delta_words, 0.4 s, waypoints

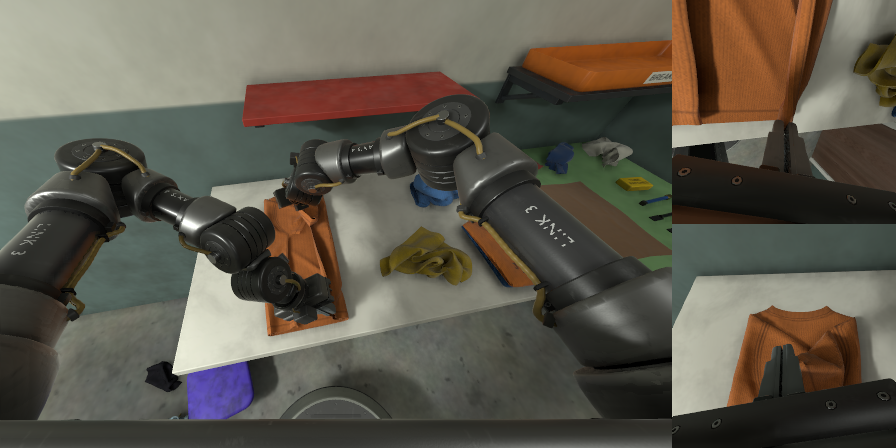R -135 494 542, -32 71 63, 88 -1 47, 1. L -17 533 212, 50 86 10, 84 -51 17, 3. Base. Head 0 49. Camera 1393, 0 75 66, 100 0 0

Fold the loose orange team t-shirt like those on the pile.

R left 44 down 41 near 7 tipnear 4 ccw 9 tipright 2 open 1 L left 21 down 23 near 3 tipright 3 close 2
